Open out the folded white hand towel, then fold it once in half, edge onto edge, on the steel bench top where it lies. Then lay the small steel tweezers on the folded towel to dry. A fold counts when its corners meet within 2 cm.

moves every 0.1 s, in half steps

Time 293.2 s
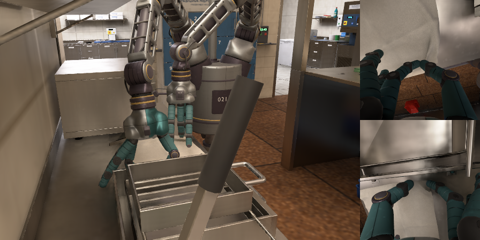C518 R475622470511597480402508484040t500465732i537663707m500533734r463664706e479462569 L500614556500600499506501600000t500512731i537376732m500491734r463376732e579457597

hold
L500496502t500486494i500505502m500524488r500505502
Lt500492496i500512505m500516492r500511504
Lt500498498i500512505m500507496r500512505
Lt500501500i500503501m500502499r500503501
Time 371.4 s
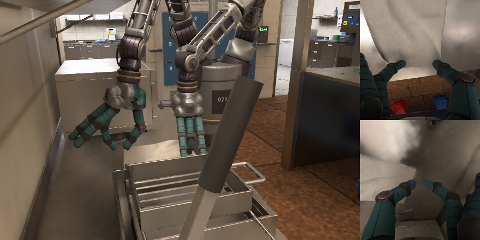C518 R442605501482598491416480449023t500473732i537664707m500524734r463664707e489438581 L506622542499600503487497599089t500557732i537336707m500440734r463336707e581469592

L501502510502500500500t500505500m500491501
L501502510t500505500
L501502510t500506500m500492501
L501502510t500505500
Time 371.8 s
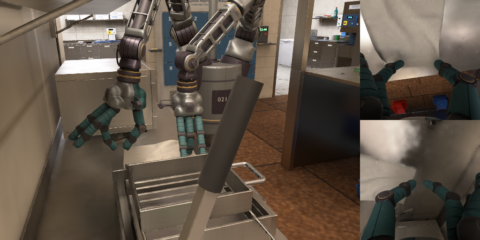C518 R442605501482598491416480449023t500473732i537664707m500524734r463664707e489438581 L506622543500600503487497599100t500562732i537336707m500434734r463336707e580468592

L501502510t500506500m500493501
L501502510m500494501
L501502510t500505500m500493500
L501502510502500500500t500504500m500494500
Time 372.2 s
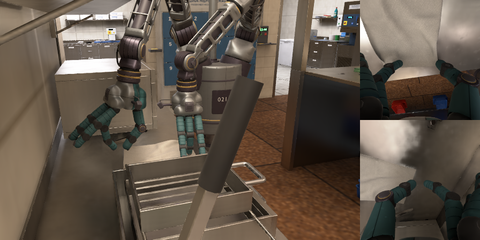C518 R442605501482598491416480449023t500473732i537664707m500524734r463664707e489438581 L506622544500600503487497599110t500567732i537336707m500430735r463336707e580467593

L501502510t500505500m500493500
L501500510t500505500
hold
L503500506t500502500m500499501
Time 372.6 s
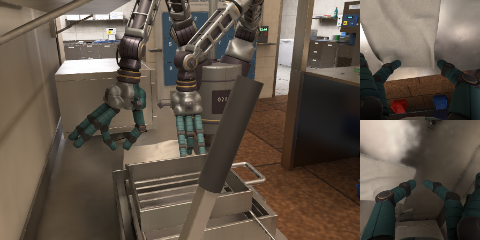C518 R442605501482598491416480449023t500473732i537664707m500524734r463664707e489438581 L506622545500600502487498599120t500572732i537336707m500425734r463336707e579466593

L503502506502500502500m500500501
L503504506498500500500m500502501
L503506506496500501500
Lm500503500
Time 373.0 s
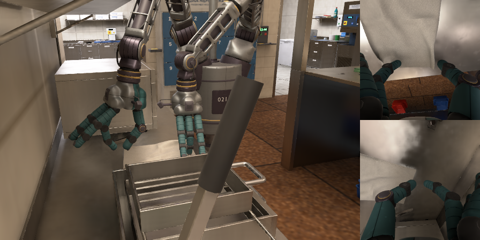C518 R442605501482598491416480449023t500473732i537664707m500524734r463664707e489438581 L506622545499600500487500599119t500573732i537336707m500425735r463336707e579465594

Lm500504500
L502502504502500500500m500505500
hold
Lm500505500
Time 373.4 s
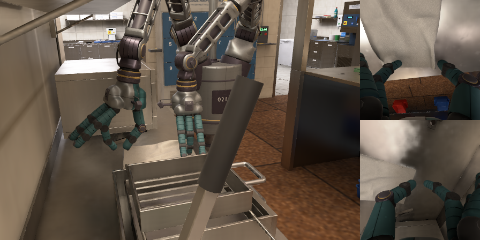C518 R442605501482598491416480449023t500473732i537664707m500524734r463664707e489438581 L506622545500600499487501599117t500573732i537336707m500428734r463336707e578464594

hold
L501498506m500504501
L501482506m500504501
L502462502t500497500m500505500
L509448491t500495500m500505500
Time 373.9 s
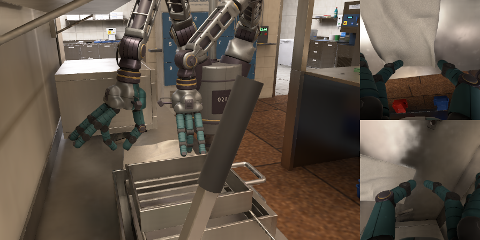C518 R442605501482598491416480449023t500473732i537664707m500524734r463664707e489438581 L506619545500600499487501599112t500573732i537336707m500432735r463336707e579462595

L520444483m500505500
L529448474t500495500
L532454468t500498500i500501500m500503500r500501501
L524472479t500494500i500504503m500509499r500506505
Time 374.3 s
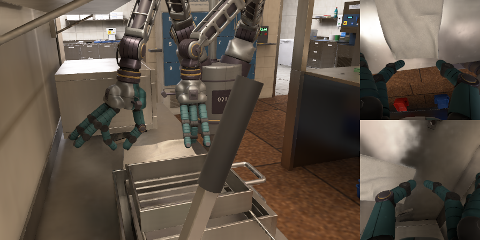C518 R442605501482598491416480449023t500473732i537664707m500524734r463664707e489438581 L511609540499600499487501599102t500567732i537336707m500437735r463336707e585458596

Lt500499500i500499499m500502500r500501500
Lt500499500m500498500r500499499
hold
hold
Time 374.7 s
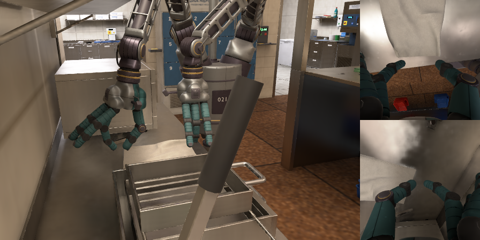C518 R442605501482598491416480449023t500473732i537664707m500524734r463664707e489438581 L512608539499600500487500599099t500565732i537335706m500438735r463336707e586458596

Lm500499500
hold
L504494503
hold
hold
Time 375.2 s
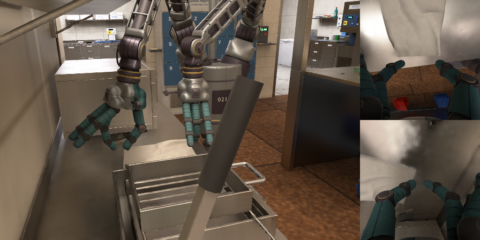C518 R442605501482598491416480449023t500473732i537664707m500524734r463664707e489438581 L512608539499600500487500599100t500565732i537335706m500437735r463336707e586457596

hold
R512484515504486499500 L510482499e509508495
R524472527506472499500 L519464494
R529464537508466501500 L531444490
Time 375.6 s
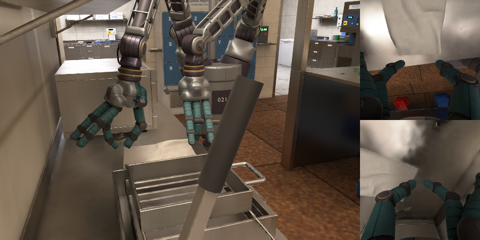C518 R444603504483598492422481441023t500473732i537664707m500524734r463664707e488435584 L514605538500600500487500599100t500565732i537335706m500437735r463336707e588456597

R531466536510464501500 L537436489
R531468534510466499500 L538434485
R526468533510466499500 L536436483
R522468533512466498500 L537436487
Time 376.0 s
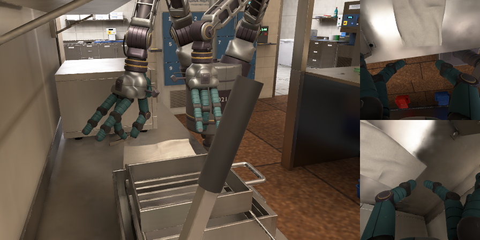C518 R450596511485599493441485421023t500473732i537664707m500524734r463664707e486428591 L521592535499600499487501599100t500565732i537335706m500437735r463336707e596449600

R523466535512466498500 L537434489
R518464534510468499500 L539434491e529486508
R516464534510468499500 L539434491e529488506
R512466533508466499500 L543434490
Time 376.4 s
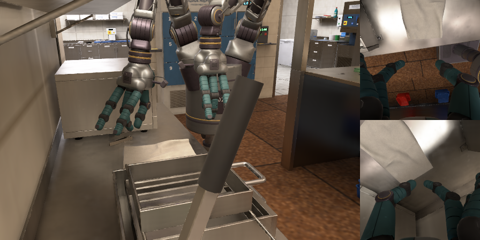C518 R454590518486599496463491408023t500473732i537664707m500524734r463664707e483422598 L529578532499600499487501599100t500565732i537335706m500437735r463336707e603443604

R512468531508466499500 L539434493
R508468529506466499500 L539436493
R508468529506466499500 L541436493
R504466530506466499500 L542436495
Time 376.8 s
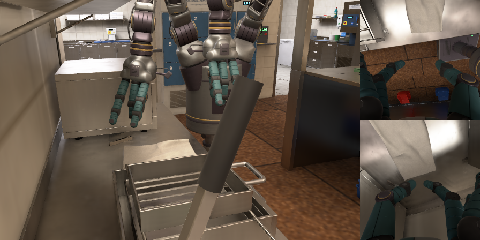C518 R456584523488599496489494401023t500473732i537664707m500524734r463664707e479417606 L537565530499600499487501599100t500565732i537335706m500437735r463336707e609437608

R504466532508466499500 L542434495
R504466530508466499500 L539436493
R502466530506466499500 L537438493e517494506
R504466530506466497500 L534446496502500498500e513498504
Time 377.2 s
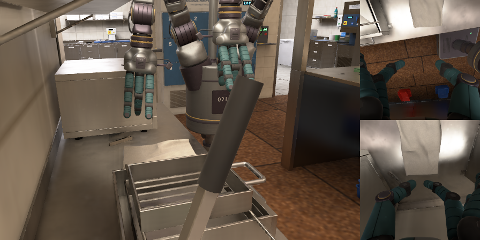C518 R457577529489599497516498401023t500473732i537664707m500524734r463664707e475413613 L545552529499600499487501599100t500565732i537335706m500437735r463336707e615433613

R502466530506468499500 L528456496e506500501
R502466530506468499500 L516474500
R504466530506466499500
R504466530508466499500
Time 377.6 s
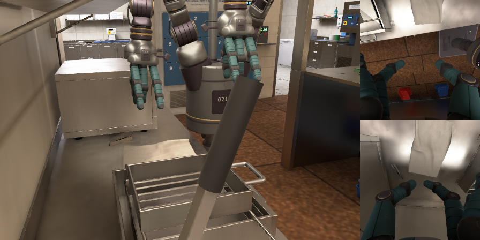C518 R457571535491600497541501409023t500473732i537664707m500524734r463664707e471409622 L549546528499600500487500599100t500565732i537335706m500437735r463336707e616431614

R502466530508466499500
R504466530506466499500
R504466530506466499500
R504466530506466499500
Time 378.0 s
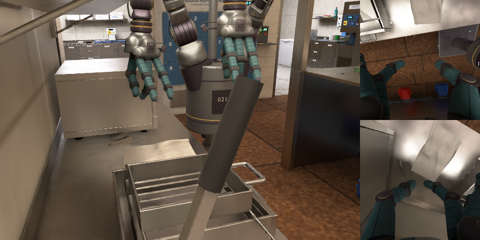C518 R458564541492600499564504423023t500473732i537664707m500524734r463664707e469407630 L549546528500600500487500599100t500565732i537335706m500437735r463336707e616432614

R504466530506466499500
R502466530506468499500
R504468530506470499500
R502478518504480499500
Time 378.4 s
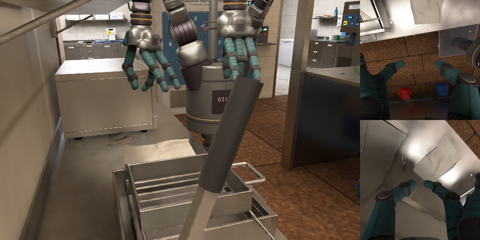C518 R458558547493600500581506442023t500473732i537664707m500524734r463664707e467404637 L549546528500600500487500599100t500565732i537335706m500437735r463336707e616432614

hold
hold
R502498502 L502498502
hold
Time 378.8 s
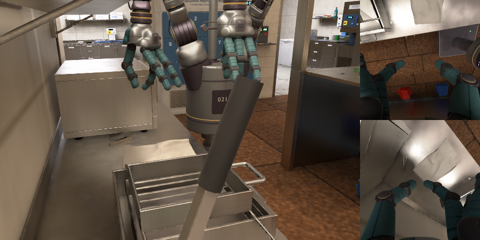C518 R458557548493600501583506445023t500473732i537664707m500524734r463664707e467404638 L549547528500600500487500599100t500565732i537335706m500437735r463336707e616432614

R502500504e501510490 L503502506e497512494
R502510504e501520490 L503510506e497522494
R501524504e501532490 L502524504e497534494
R500534502e501542490 L502534502e497544494
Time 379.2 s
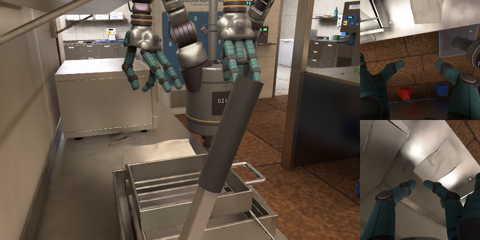C518 R458560548493600501583506445023t500473732i537664707m500524734r463664707e467407638 L549549528500600500487500599100t500565732i537335706m500437735r463336707e616435614

R500544502e500548488 L500544502e497550492
R502550502e500550484 L500552502e497552490
R502546504e500546486 L502546504e497550492
R502540504e501544490 L502540504e497548494
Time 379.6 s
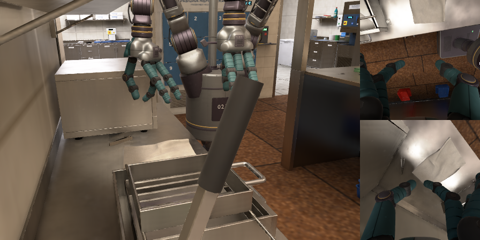C518 R458571548493600501583507445023t500473732i537664707m500524734r463664707e467417636 L549560528500600500487500599100t500565732i537335706m500437735r463336707e616444613

R502536504e501544492 L502536504e498546496
R502538504e501546492 L502538504e495548495
R501540504e501546490 L502540504e497550494
R501538504e501546492 L500538502e497548494
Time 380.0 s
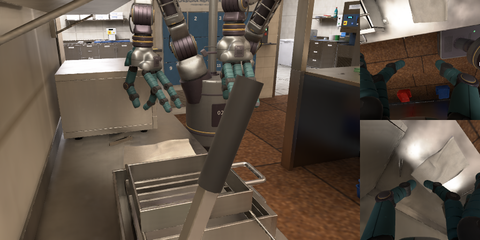C518 R458580548493600501583506445023t500473732i537664707m500524734r463664707e467425636 L549569528500600500487500599100t500565732i537335706m500437735r463336707e616453613

R502536504e501544492 L500538502e497548494
R502534504e501544492 L501536504e497546494
R501536504e501544490 L502536504e497546494
R500536502e499544492 L502534504e498546496
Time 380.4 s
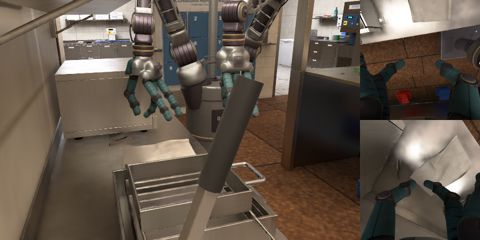C518 R458588548493600501583506445023t500473732i537664707m500524734r463664707e467434637 L549578528500600500487500599100t500565732i537335706m500437735r463336707e616462613

R502538502e501546490 L502538502e497548494
R502538502e501546490 L502538502e497548494
R502538504e501546492 L502538502e497548494
R501538504e501546492 L501538504e497548494
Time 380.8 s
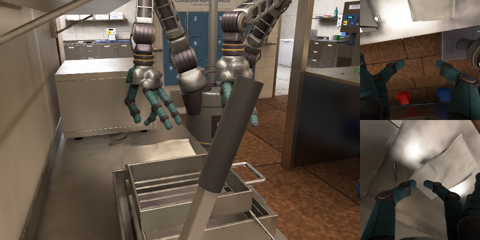C518 R458597548493600501583507445023t500473732i537664707m500524734r463664707e467443636 L549587528500600500487500599100t500565732i537335706m500437735r463336707e616471613

R501538504e501546492 L501540504e497548494
R500536502e501546492 L502538504e498546496
R502530502e499544496 L502530502e498546496
R502518502e500536498 L502520502e498538498
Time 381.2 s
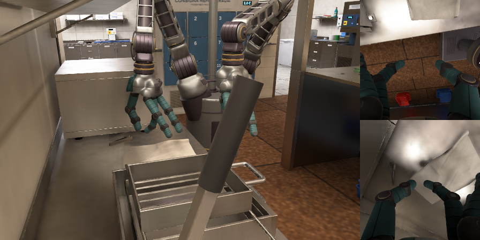C518 R458606548493600501583506445023t500473732i537664707m500524734r463664707e467452637 L549595528500600500487500599100t500565732i537335706m500437735r463336707e616479614

R501506504e501520496 Le498522496
R502498502e501508492 L501498504
hold
hold
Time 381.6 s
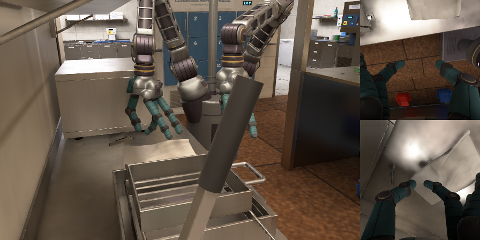C518 R458607548493600501583506445023t500473732i537664707m500524734r463664707e467454638 L549596528500600500487500599100t500565732i537335706m500437735r463336707e616481614

hold
R481504510500500502500
R460510519
R446514523
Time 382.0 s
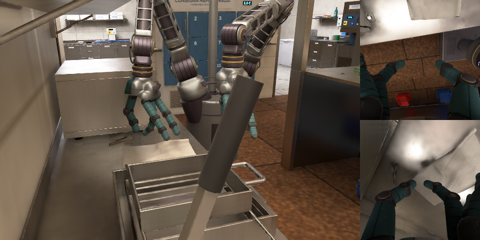C518 R454608549492600501583507445023t500473732i537664707m500524734r463664707e467454638 L549596528500600500487500599100t500565732i537335706m500437735r463336707e616482614

R444512523
R446512523500498502500
R446512523
R445514525
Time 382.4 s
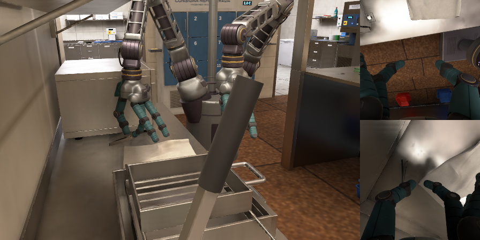C518 R442612554492600502584507446023t500473732i537664707m500524734r463664707e464455638 L549596528500600500487500599100t500565732i537335706m500437735r463336707e616482614

R446514523498500502500
R448512523
R454510522
R472504514
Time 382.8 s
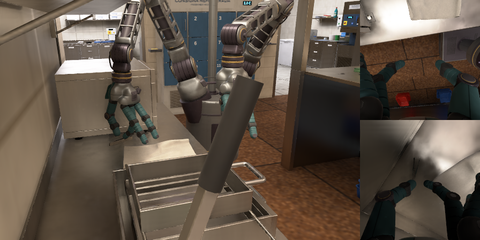C518 R431615558492600501584507446023t500473732i537664707m500524734r463664707e463456639 L549596528500600500487500599100t500565732i537335706m500437735r463336707e616482614

hold
hold
hold
R486500502
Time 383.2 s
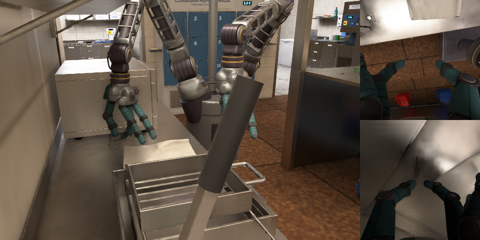C518 R430616558491600501584508446023t500473732i537664707m500524734r463664707e462456639 L549596528500600500487500599100t500565732i537335706m500437735r463336707e616482614

R470504504
R466508504500500498500
R474512503
R486514504
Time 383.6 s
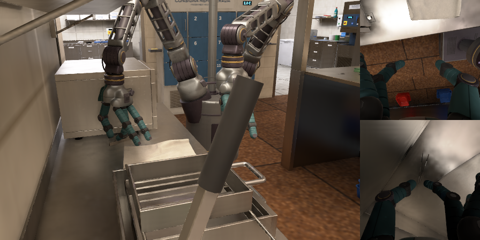C518 R424618558493600501584507446023t500473732i537664707m500524734r463664707e461457636 L549596528500600500487500599100t500565732i537335706m500437735r463336707e616482614

R496516502
R502516502
R502516502
R500508502
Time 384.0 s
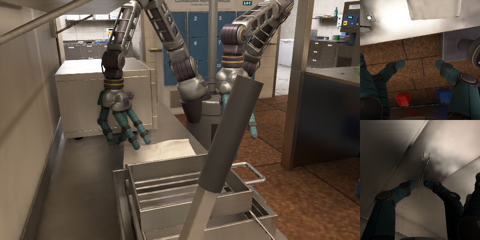C518 R423622558492600501584507446023t500473732i537664707m500524734r463664707e460458633 L549596528500600500487500599100t500565732i537335706m500437735r463336707e616482614

R501500504
hold
hold
Rt500503500m500498501
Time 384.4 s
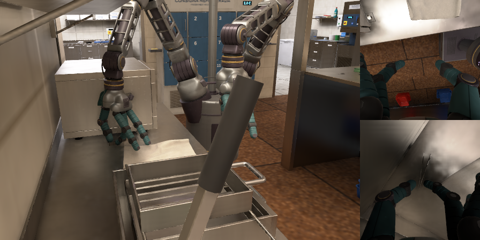C518 R423623558492600501584507446022t500473732i537664707m500524734r463664707e460459633 L549596528500600500487500599100t500565732i537335706m500437735r463336707e616482614

Rt500505500m500496501
Rt500505500m500496500
Rt500505500m500495500
Rt500505500m500494500
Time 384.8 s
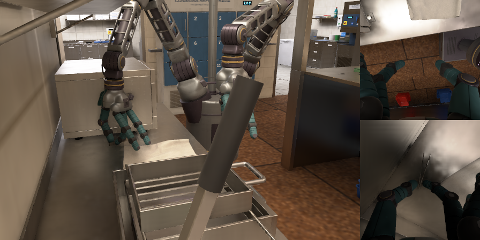C518 R423623558492600501584507446013t500478732i537664707m500520735r463664707e460458633 L549596528500600500487500599100t500565732i537335706m500437735r463336707e616482614

Rt500505500
Rt500505500m500495500
Rt500505500m500494500
Rt500501499m500497499
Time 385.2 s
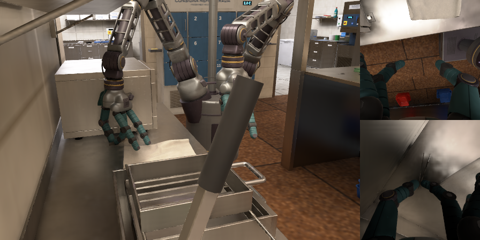C518 R423623558492600501584507446004t500483733i537664707m500515735r463664707e460458633 L549596528500600500487500599100t500565732i537335706m500437735r463336707e616482614

Rt500504498i500495504m500493497r500495504
Rt500507496i500490508m500488494r500490508
Rt500509496i500490508m500487494r500490508
Ri500490508r500490508
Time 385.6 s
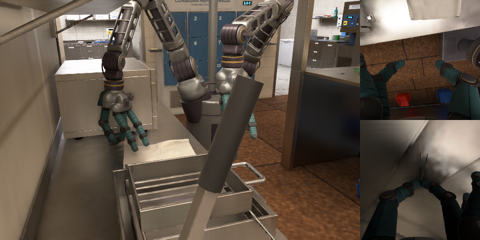C518 R423623558492600501584507446002t500483731i537655714m500513734r463655714e460459633 L549596528500600500487500599100t500565732i537335706m500437735r463336707e616482614

R502496502i500490507r500490507
Ri500489507r500489507
Ri500489507r500489507
Ri500489507r500489507
